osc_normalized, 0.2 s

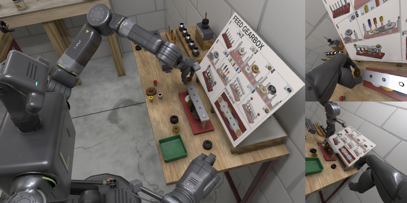R 518 -189 166, 37 34 -86, 64 58 50, 51, tips 15 14 124, 23 79 126, 6 79 125, -10 40 66, -21 39 59. L 590 249 107, 0 0 -100, -74 -67 0, 12, tips 15 -27 124, 15 -66 125, 6 -44 69, -10 -40 61, -21 -40 55. Base. Camera 404 -448 782, 2 67 -74, 98 -14 -10

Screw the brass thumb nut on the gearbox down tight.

[0.000, 0.000, 0.000, 0.000, 0.000, 0.000, -0.05, 0.000, 0.000, 0.000, 0.000, 0.000, 0.000, 0.000, 0.000, 0.000, 0.000, 0.000, 0.000, 0.000, 0.000, 0.000, -0.001, 0.002, 0.004, 0.000, -0.001, -0.138, 1.00, -0.002, 0.017, 0.008, -0.003, -0.016, 0.009, 0.000, 0.000, -0.012, 0.000, 0.000, -0.011, -0.002, 0.000, -0.009, 0.000, 0.000, 0.000]
